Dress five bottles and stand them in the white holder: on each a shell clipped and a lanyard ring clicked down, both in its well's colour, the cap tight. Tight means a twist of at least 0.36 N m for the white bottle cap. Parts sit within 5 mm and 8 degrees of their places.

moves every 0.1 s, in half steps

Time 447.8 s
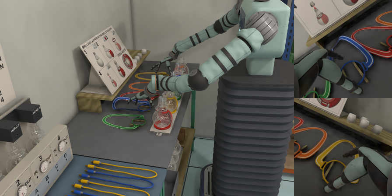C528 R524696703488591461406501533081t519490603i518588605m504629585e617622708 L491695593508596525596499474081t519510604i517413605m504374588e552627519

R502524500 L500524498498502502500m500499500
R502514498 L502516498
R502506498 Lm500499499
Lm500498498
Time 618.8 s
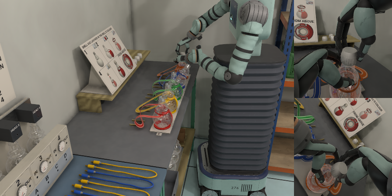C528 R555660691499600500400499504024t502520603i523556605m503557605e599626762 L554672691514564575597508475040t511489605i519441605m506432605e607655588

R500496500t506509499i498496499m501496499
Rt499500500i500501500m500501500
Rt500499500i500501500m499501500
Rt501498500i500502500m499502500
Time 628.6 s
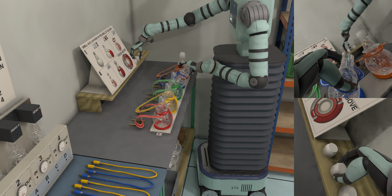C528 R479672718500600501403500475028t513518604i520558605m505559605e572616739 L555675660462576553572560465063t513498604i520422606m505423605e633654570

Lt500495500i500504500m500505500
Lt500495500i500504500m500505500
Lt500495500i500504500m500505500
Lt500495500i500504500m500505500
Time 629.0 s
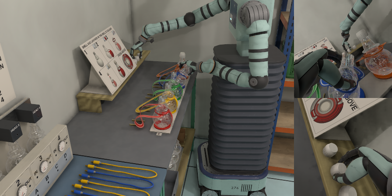C528 R479672718500600501403500475028t513518604i520558605m505559605e572616739 L555675660462576553572560465053t513493604i520426606m505428605e633654570

Lt500495500i500504500m500505500
Lt500495500i500504500m500505500
Lt500496500i500504500m500505500
Lt500496500i500504500m500505500
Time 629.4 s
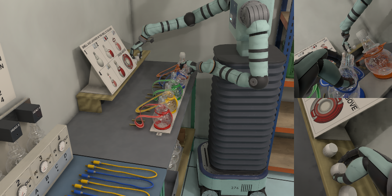C528 R479672718500600501403500475028t513518604i520558605m505559605e572616739 L555675660462576553572560465042t513488604i520431606m505434605e633654570

Lt500496500i500504500m500505500
Lt500496500i500505500m500505500
Lt500499500i500505500m501500500
Lt500501500i500506500m500499500
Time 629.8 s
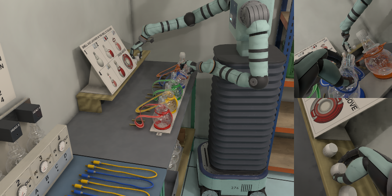C528 R479672718500600501403500475028t513518604i520558605m505559605e572616739 L555675660462576553572560465037t513486605i520436606m506436605e633654570

Li500506500
Lt500499500i500501500m500501500
Rt500520494m500490497 Lt500494499i500501499m500503499
Lt500491499i500501499m500504499
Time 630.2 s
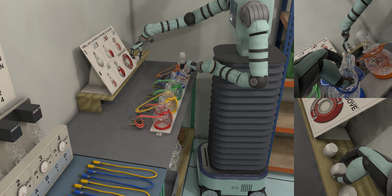C528 R479672718500600501403500475028t513518604i520558605m505559605e572616739 L555675660462576553572560465036t513487604i520438606m506437605e633654570

Lt500493499i500502499
Lt501493499i499504499
Lt501491499i499505499m500505499
hold
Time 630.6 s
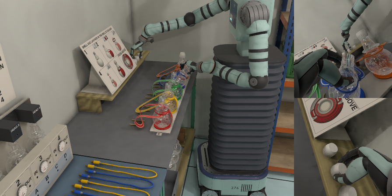C528 R479672718500600501403500475028t512518604i520558605m505559605e572616739 L555675660462576553572560465034t513484604i520439605m506438605e633654570

Lt501490499i500505500
Lm500505499
hold
Lt500490498i499506499
Rt502520495
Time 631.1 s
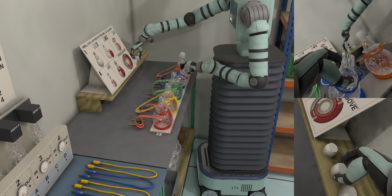C528 R479672719500600501403500475028t512518604i520558605m505559605e572616739 L555675660462576553572560465033t513484604i520439606m506438605e633654570

Lt500489498m499506499
hold
hold
L498496498502500496500t501488498m500506498
L494494496505500490500i499506499
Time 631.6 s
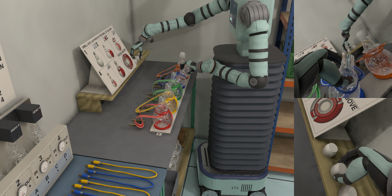C528 R479672719500600501403500475028t512518604i520558605m505559605e572616739 L555675660463576554573560466033t513484604i520439605m505438605e632654570

L492492496505500486500
L490490495507500484500t501487498e461492478
L488490493509500481500e457490475
L486490493509500479500e461490480
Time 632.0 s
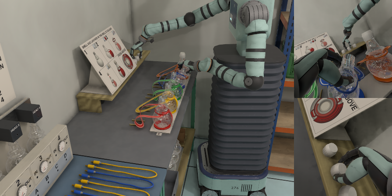C528 R479672718500600501403500475028t512518604i520558605m505559605e572616739 L553673659473577558580552469033t513484604i520439605m505438605e625653566

L486490493509500477500e461490482
Rt503520495 L486490493512500475500
L485492491512500475500
L483492491512500475500
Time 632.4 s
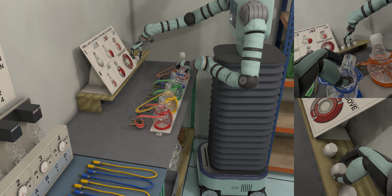C528 R479672719500600501403500475028t512518604i520558605m505559605e572616739 L550672658487575564588539472032t512484605i520439605m505438605e616650561

L485494491512500475500
L485496491511500477500
L485500491509500477500
L486502493509500477500t503488497i499507498m499508498
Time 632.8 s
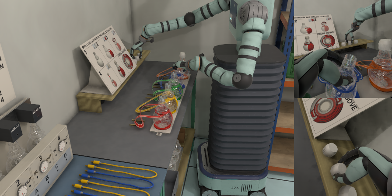C528 R479672719500600501403500475028t513518604i520558605m505559605e572616739 L547671657499571570593526475032t512483604i520439605m506437605e608646557

L486504493507500478500
L489506491507500480500
L492508494505500484500t504488498m499507499
L494510496503500486500
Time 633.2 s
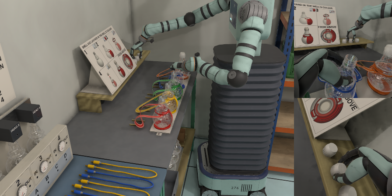C528 R479672719500600501403500475028t513518604i520558605m505559605e572616739 L544670656510565575596513476032t512483604i520440605m506437604e602642555

L498510496
L502510498500500496500
hold
hold
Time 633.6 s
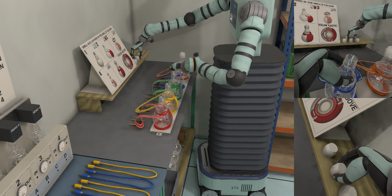C528 R479672719500600501403500475028t513518604i520558605m505559605e572616739 L543670655512563577597511476032t513483604i520439605m507437604e600641554

L502504500t503486497m498508499
L502498500t503484497i499508499m498509499
L504498500500496496500t503484496
L504498500504492492500m499509498
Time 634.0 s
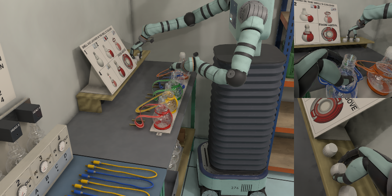C528 R479672718500600501403500475028t513518604i520558605m505559605e572616739 L543670655512563577597509477032t515483604i520440605m505438605e601642554

L504498500506492492500t501484496
L504500500508492495500
L502500500508490495500
L504500500506490492500
